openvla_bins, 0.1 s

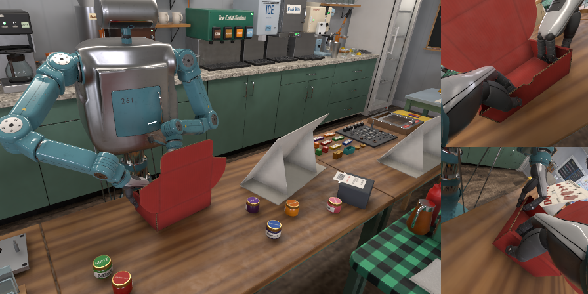R -287 200 1080, -4 90 44, 76 -26 60, 5, tips 16 37 123, 21 56 124, 4 57 124. L -193 145 1192, -25 93 27, -59 -37 72, 0, tips 14 -40 124, 21 -52 125, 4 -52 125. Base. Camera 706, 4 -90 -44

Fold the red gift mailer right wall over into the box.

128 128 128 128 128 128 1 127 127 129 128 128 128 128 128 128 128 128 128 128 128 128 1 128 128 128 128 128 128 128 128 128 128 128 128
